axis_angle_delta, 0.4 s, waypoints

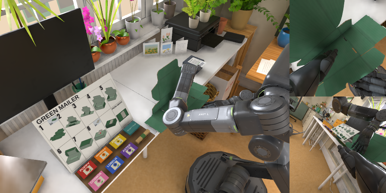R 253 -70 695, 29 36 -89, 56 68 47, 29, tips 56 104 74, 27 143 97, 4 153 102, -17 142 101, -40 122 87. L 378 4 796, -60 3 -80, -80 4 60, 30, tips 55 -104 74, 27 -144 96, 4 -153 101, -17 -144 97, -40 -123 85. Base. Camera 52 760 1609, 48 -54 -69, -76 -65 -2

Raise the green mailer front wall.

right position: 1.4 0.0 2.8; rotation: -0.65 0.50 -0.57 3.6; gripper: 3.0; thumb: 0.1 0.0 0.0; index: 0.1 0.0 0.0; ring: -0.1 0.3 -0.4; little: 0.0 0.2 -0.2
left position: -0.3 0.2 -0.6; rotation: 0.04 1.00 -0.07 3.6; gripper: 2.8; thumb: 0.0 0.0 -0.1; index: 0.0 0.0 0.0; middle: 0.2 0.3 0.4; little: 0.0 0.0 0.0
base: 0.0 0.0 0.0
